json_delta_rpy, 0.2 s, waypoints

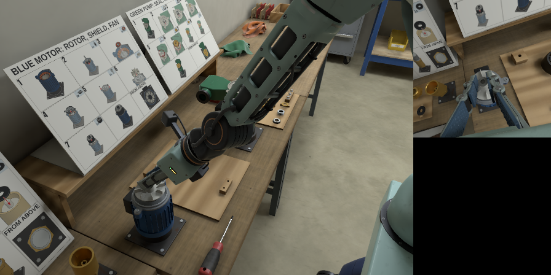R 566 149 187, 67 5 -74, 7 -100 0, 21. Camera 167 527 719, 43 -67 -61, -84 -54 -1

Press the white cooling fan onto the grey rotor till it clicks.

{"arm": {"position": {"x": 0.5, "y": -0.8, "z": 2.0}, "grip": 0.27}}
